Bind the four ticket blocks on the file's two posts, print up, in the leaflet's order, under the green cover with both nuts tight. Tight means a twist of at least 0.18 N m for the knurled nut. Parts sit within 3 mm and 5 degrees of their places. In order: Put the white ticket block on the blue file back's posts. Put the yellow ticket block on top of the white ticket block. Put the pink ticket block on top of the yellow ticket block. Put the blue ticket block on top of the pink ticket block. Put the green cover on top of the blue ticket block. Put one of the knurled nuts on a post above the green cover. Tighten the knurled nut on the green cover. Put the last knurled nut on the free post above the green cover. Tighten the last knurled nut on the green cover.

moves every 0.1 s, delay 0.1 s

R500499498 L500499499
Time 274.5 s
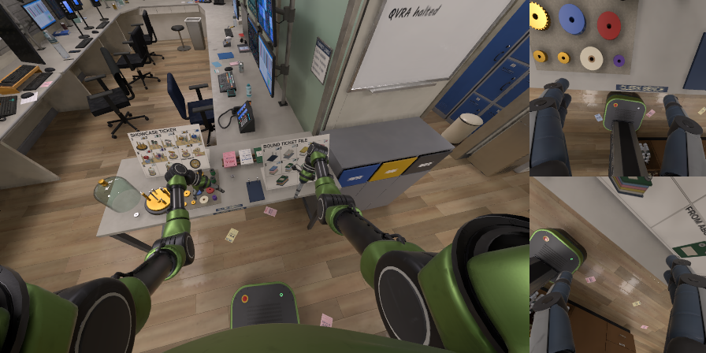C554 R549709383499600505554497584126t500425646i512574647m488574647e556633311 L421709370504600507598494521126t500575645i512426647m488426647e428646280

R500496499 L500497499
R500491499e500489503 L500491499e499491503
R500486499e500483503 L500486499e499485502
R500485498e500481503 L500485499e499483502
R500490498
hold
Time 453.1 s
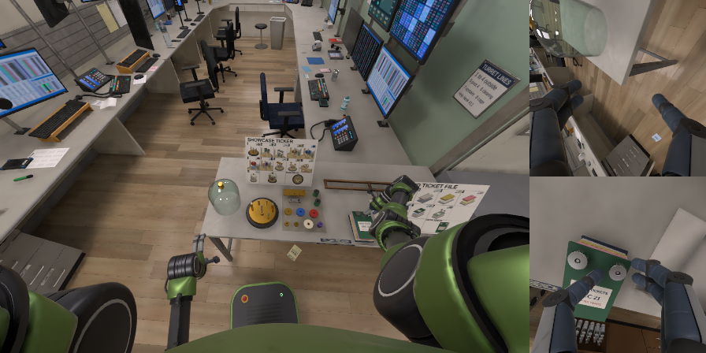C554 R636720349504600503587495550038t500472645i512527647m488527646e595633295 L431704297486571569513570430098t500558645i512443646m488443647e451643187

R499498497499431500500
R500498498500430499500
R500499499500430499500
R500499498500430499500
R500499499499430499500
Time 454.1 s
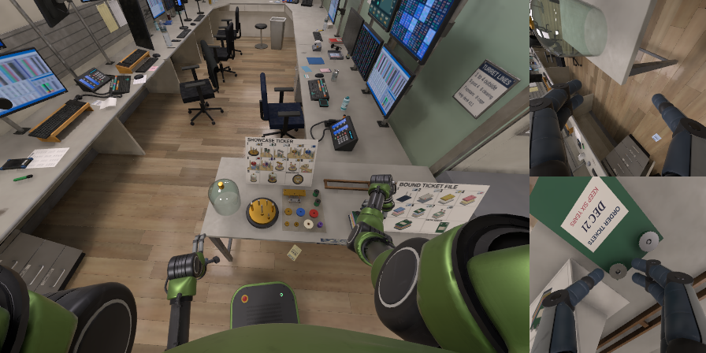C554 R637719349495600503420495560038t500472645i512527647m488527646e580644289 L431704297486571569514570430098t500558645i512443646m488443647e451643187

R500500500501430499500
R499500500501431499500
R499500500501432499500
R500500500502435499500
R500499501502452499500
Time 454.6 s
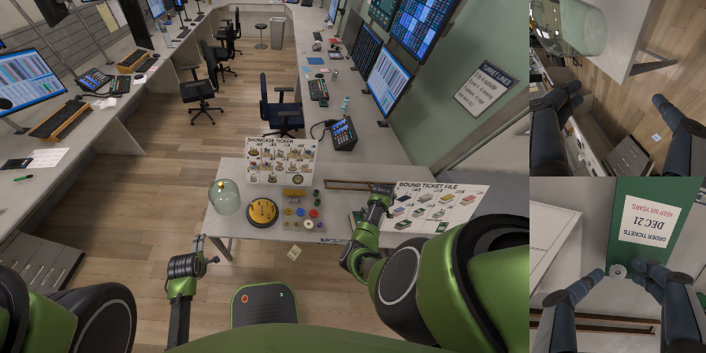C554 R637720349495600497406494466038t500472645i512527647m488527646e573651277 L431704297486571569514570430098t500558645i512443646m488443647e451643187

hold
hold
hold
hold
hold
R500500498t500507500i500492500m500493500
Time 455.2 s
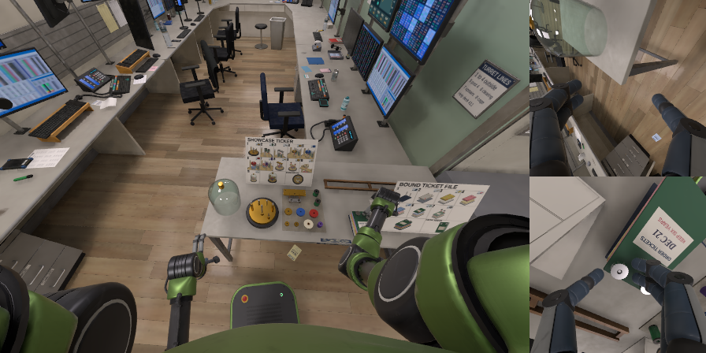C554 R637720350497600497422496438038t500472645i512527647m488527646e572652273 L431704297486571569514570430098t500558645i512443646m488443647e451643187

R500500497500501500500t500512500i500488500m500489500
R500500497500502500500t500512500i500488500m500489500
R499500498500505500500i500496500
R499499499500516500500t500506498i500494498m500495499
R499500499500530501500t500515493i500488495m500489496
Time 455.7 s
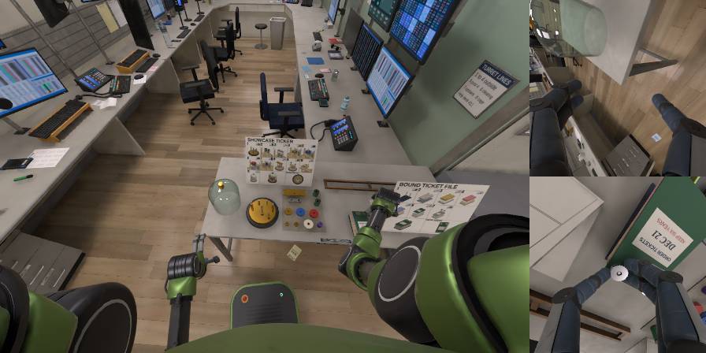C554 R637720349496600497420496441018t500482646i512518647m488518647e572652273 L431704297486571569514570430098t500558645i512443646m488443647e451643187

R499500498500546501500t500523487i500481491m500482492
R499500498500558500500t500524487i500481492m500482492
R499499497499565500500t500524488i500481492m500482492
R499498497499569499500t500523489m500482493
R498498498499570499500
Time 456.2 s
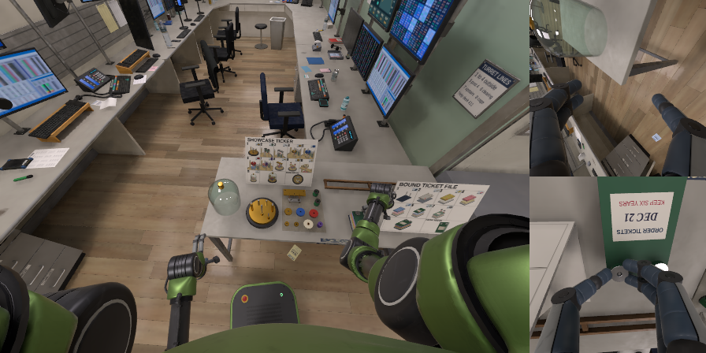C554 R637721349494600501400494506014t500484644i512515646m488516646e573650278 L431704297486571569513570430098t500558645i512443646m488443647e451643187

R498498498499570499500
R498498498499569500500
R498498498499569500500
R498498499499569501500
R498498499499570501500
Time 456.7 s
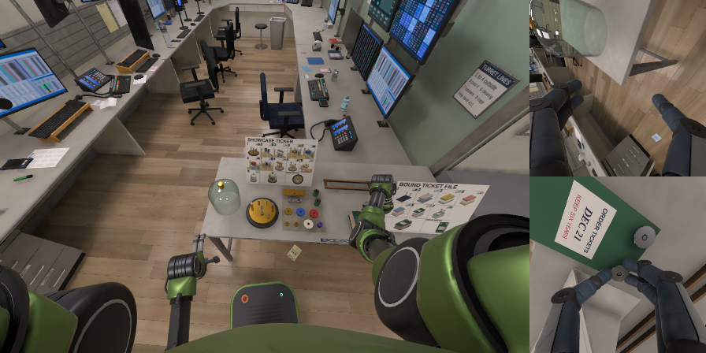C554 R637721348498600505450494587014t500484644i512515646m488516646e581642291 L431704297486571569514570430098t500558645i512443646m488443647e451643187

R498498499499570501500
R498498499499570501500
R498498500499569501500
R498498500500569501500
R498499500500569501500
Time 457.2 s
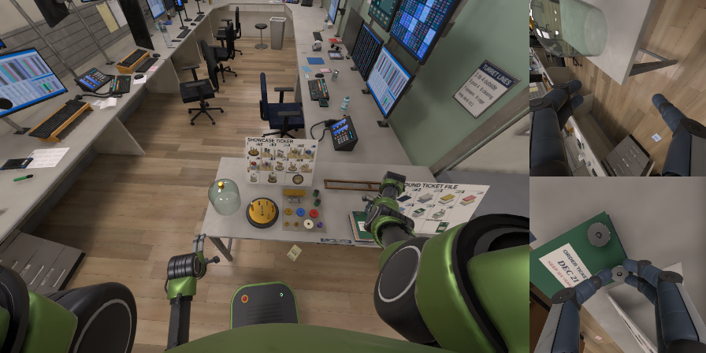C554 R637721348503600504545495589014t500484644i512515646m488516646e592632299 L431704297486571569514570430098t500558645i512443646m488443647e451643187

R498498500501570501500
R499499501501570501500
R499499501501570501500
R500499501501570501500
R500499501501570501500
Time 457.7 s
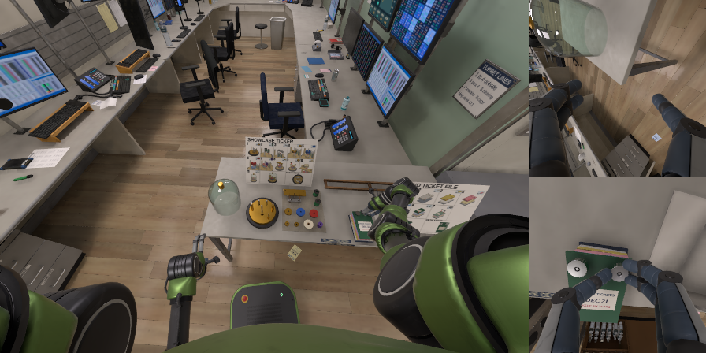C554 R636721349505600500599495513014t500484644i512515646m488516646e595635293 L431704297486571569514570430098t500558645i512443646m488443647e451643187

R500499500501570501500
R500499500502566501500
R500498500502548500500
R499498499502527500500
hold
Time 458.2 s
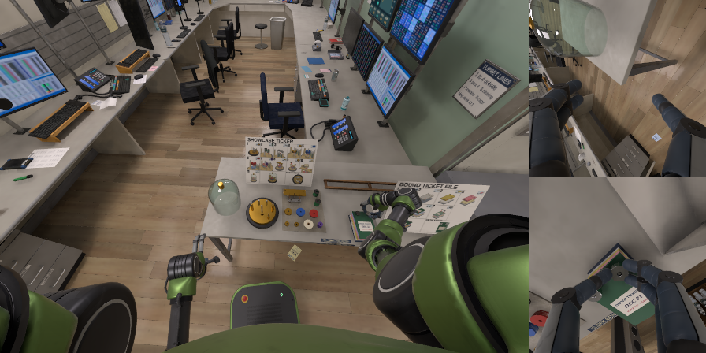C554 R636721349503600496574495433014t500484644i512515646m488516646e587644282 L431704297486571569514570430098t500558645i512443646m488443647e451643187

hold
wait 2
R499498499t500512496i500490497m500490497
R499497499501498500500t500499500i500499500m500499500
R499497499501486500500t500499500i500501500m500501500
R499496498501471500500t500498500i500503500m500503500
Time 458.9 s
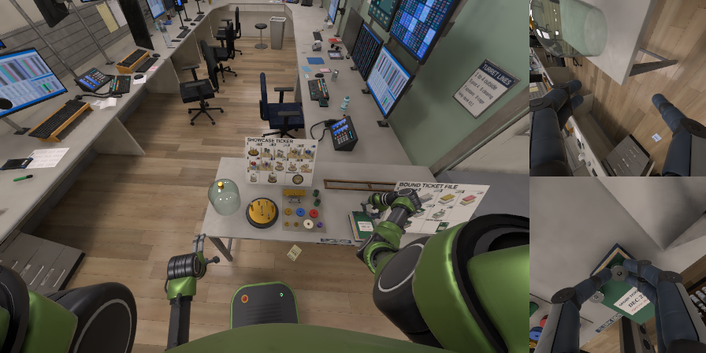C554 R636720349503600497571496429015t500483644i512516646m488516646e586646280 L431704297486571569514570430098t500558645i512443646m488443647e451643186

R499496498500454499500t500497500i500504500m500504500
R499496498500442499500t500492500i500509500m500510500
R499497499500435500500t500490500i500509500
R499497499500432501500t500493500i500507500
R499498498500432501500t500497501i500503500
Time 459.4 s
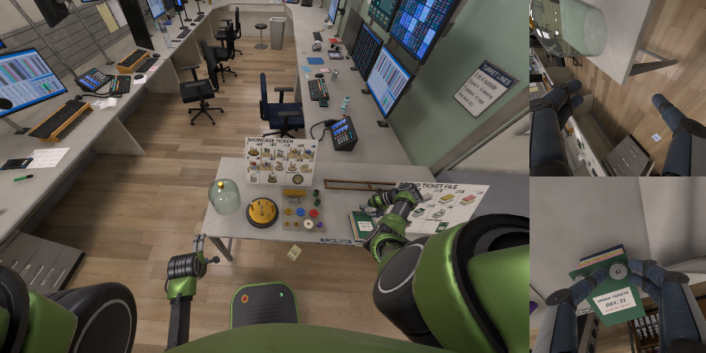C554 R636720349505600499598495483032t500475645i512524646m488524646e592639288 L431704297486571569514570430098t500558645i512443646m488443647e451643187

R499498498500432501500
R499498498500432500500
R499498498500431500500
R499498498500431500500
R499498498499431500500
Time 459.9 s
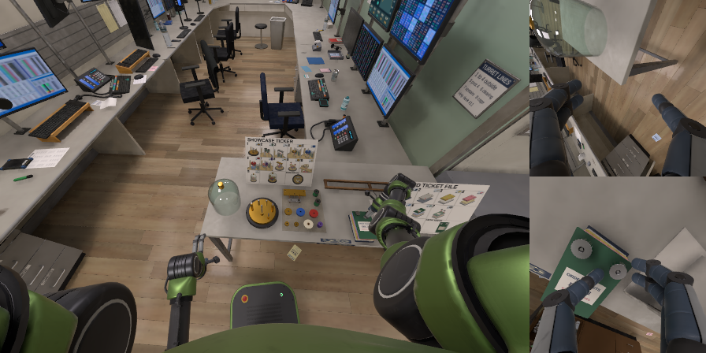C554 R636720349503600504576495564038t500472646i512527646m488527646e594632297 L431704297486571569513570430098t500558645i512443646m488443647e451643187

R500498499500431499500
R500499499500431499500
R500499499500431499500
R500499499500431499500
R500499499500431499500
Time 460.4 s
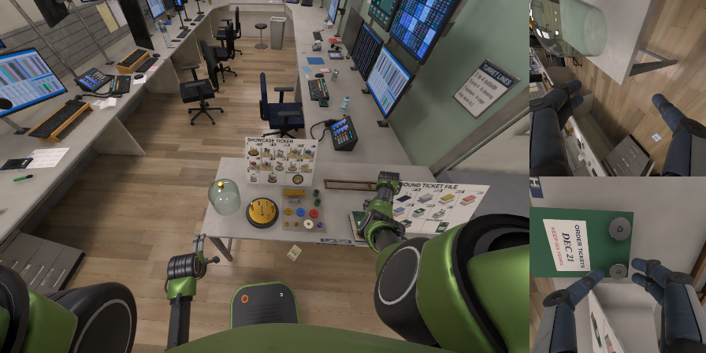C554 R637720348499600506489494599038t500472646i512527646m488527646e586638295 L431704297486571569514570430098t500558645i512443646m488443647e451643186

R500499499500431499500
R500499499500431499500
R500500500501431499500
R500500500501431499500
R500501500501432499500
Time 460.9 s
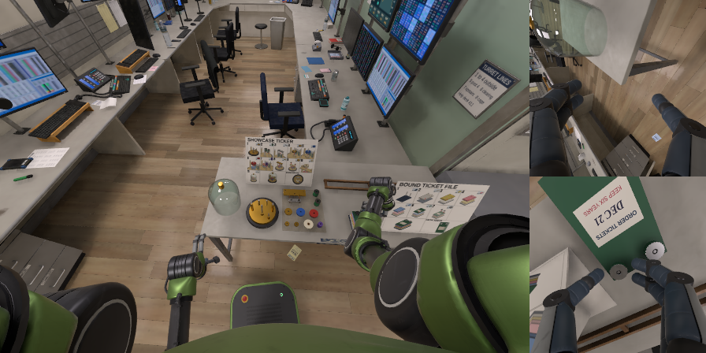C554 R637720349494600501407494537038t500472646i512527646m488527646e577647284 L431704297486571569514570430098t500558645i512443646m488443647e451643187

R499500500502432499500
R499500500502435499500
R500499501502453499500
R501499500502474499500
hold
